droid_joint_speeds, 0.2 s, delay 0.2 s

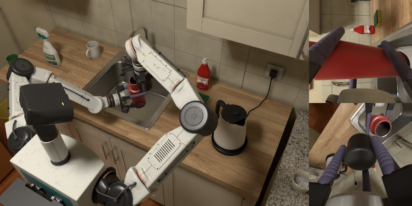R joints 129 28 79 96 85 101 -150, 576 -15 361, 21 11 -97, -9 99 9, 71. L joints 111 49 42 122 -60 47 54, 657 65 164, 76 -64 -8, -22 -14 -97, 103. Torso joints 790. Camera -250 -617 1328, 56 37 -74, 50 -86 -6

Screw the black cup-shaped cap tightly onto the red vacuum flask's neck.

[-0.13, -0.27, 0.04, -0.22, -0.03, -0.17, 0.00, 0.47, 0.00, 0.00, 0.00, 0.00, 0.01, 0.01, -0.01, 0.19, 0.000]
